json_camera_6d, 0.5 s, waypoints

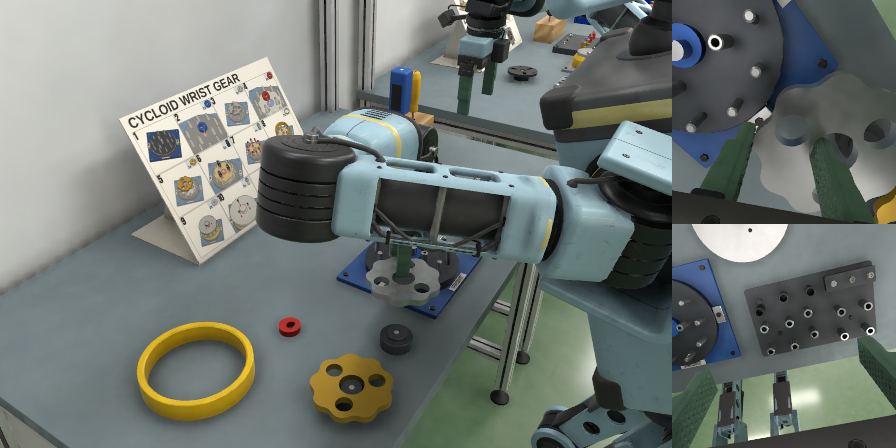R 265 -239 1141, 0 84 54, 54 -46 70, 110. L 106 60 997, 0 84 54, 7 53 -84, 44. Base. Camera 688, 0 -84 -54
{"right": {"position": [0.265, -0.239, 1.141], "rotation": [-0.839, -0.293, 0.459, 0.545, -0.458, 0.703], "gripper": 0.110}, "left": {"position": [0.106, 0.060, 0.997], "rotation": [0.997, -0.043, 0.061, 0.075, 0.534, -0.842], "gripper": 0.044}, "base": [0.000, 0.000, 0.000]}

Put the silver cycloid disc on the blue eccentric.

{"right": {"position": [0.265, -0.239, 1.141], "rotation": [-0.839, -0.293, 0.459, 0.544, -0.457, 0.704], "gripper": 0.110}, "left": {"position": [0.142, -0.008, 1.099], "rotation": [0.977, 0.110, -0.182, -0.212, 0.525, -0.824], "gripper": 0.034}, "base": [0.000, 0.000, 0.000]}
